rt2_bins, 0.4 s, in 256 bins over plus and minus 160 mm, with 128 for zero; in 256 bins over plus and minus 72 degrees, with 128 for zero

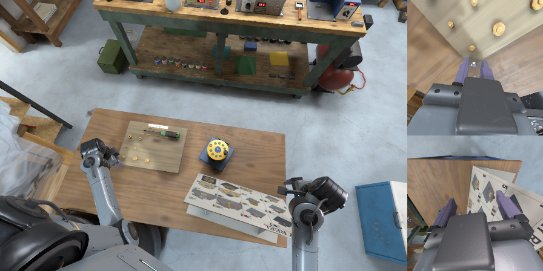R 401 -245 199, 0 0 -100, -86 -51 0, 94. L 197 510 34, 0 0 -100, -45 -89 0, 30. Base. Camera 210 27 912, 33 18 -93, 47 -88 0

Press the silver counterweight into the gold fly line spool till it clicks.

0 128 128 128 128 128 128 0 128 128 127 128 128 128 255 128 128 128
